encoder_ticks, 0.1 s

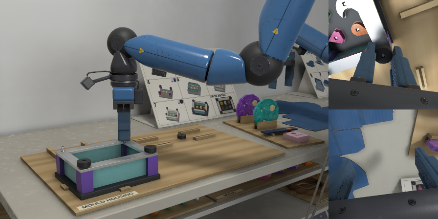R joints 8 11 103 0 -114 -8, 485 -272 141, 0 0 -100, 0 100 0, 94. L joints 35 13 90 0 -103 -160, 436 469 87, 0 0 -100, 82 -57 0, 26. Torso joints 793. Base. Camera -318 960 345, 76 -62 -21, -63 -77 1
2137,2171,3225,2048,747,1958,94,2451,2199,3074,2049,872,225,26,793,0,0,2048

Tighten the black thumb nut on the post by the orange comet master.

2137,2172,3225,2048,747,1959,94,2453,2198,3072,2049,874,156,41,793,0,0,2048
